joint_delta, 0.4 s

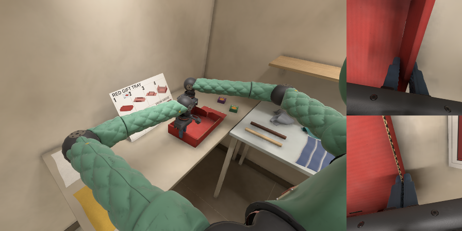R joints 81 34 -87 83 82 -86 -66, 898 -162 51, 0 1 -100, 90 43 1, 2. L joints 78 26 -89 103 -102 88 -78, 721 -29 40, 0 0 -100, -43 90 0, 17. Torso joints 625. Base. Camera 79 349 701, 73 -36 -58, -42 -91 3

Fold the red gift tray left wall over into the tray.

R498500500500500502504498 L501500501500503502495495 B500500500
